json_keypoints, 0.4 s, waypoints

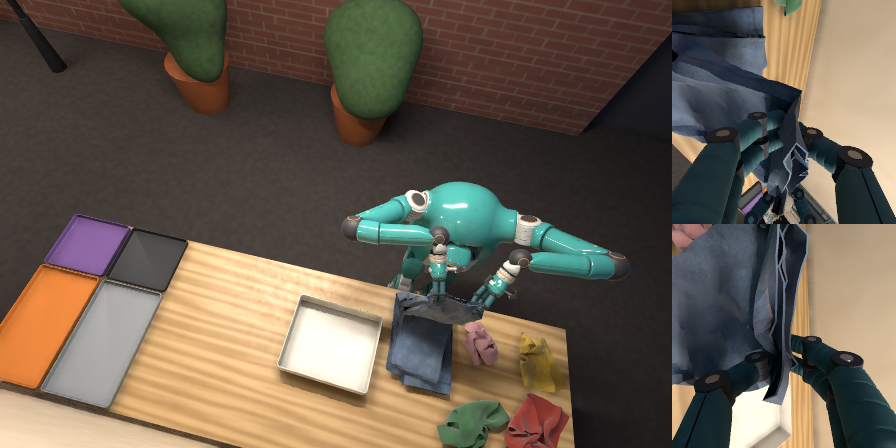R 402 -95 1216, 67 25 -69, 72 -1 70, 1, tips 0 -11 145, 12 7 147, -12 7 147. L 402 44 1209, 65 -38 -66, 72 0 70, 0, tips 0 12 146, 12 -6 147, -12 -5 147. Base. Camera 895 -421 2483, -48 -7 -87, -23 97 5
{"right": {"points": [320.9, -125.6, 1299.7, 394.2, -95.1, 1209.1, 409.4, -95.2, 1223.9], "thumb": [0.0, -11.4, 144.9], "index": [11.5, 6.8, 146.9], "middle": [-11.5, 7.1, 147.2]}, "left": {"points": [324.9, 88.8, 1288.3, 409.5, 43.6, 1215.5, 395.1, 43.5, 1201.6], "thumb": [0.0, 11.8, 145.6], "index": [11.5, -5.8, 147.0], "middle": [-11.5, -4.5, 147.0]}, "base": [0.0, 0.0, 0.000]}

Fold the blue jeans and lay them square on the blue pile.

{"right": {"points": [322.4, -125.6, 1299.7, 396.0, -95.1, 1209.4, 410.4, -95.2, 1223.3], "thumb": [0.0, 13.5, 131.5], "index": [11.5, -14.6, 135.3], "middle": [-11.5, -14.7, 135.6]}, "left": {"points": [326.5, 88.9, 1287.8, 411.0, 43.8, 1214.9, 396.7, 43.8, 1201.0], "thumb": [0.0, -16.0, 129.6], "index": [11.5, 15.7, 135.3], "middle": [-11.5, 17.4, 134.8]}, "base": [0.6, 0.0, 0.000]}
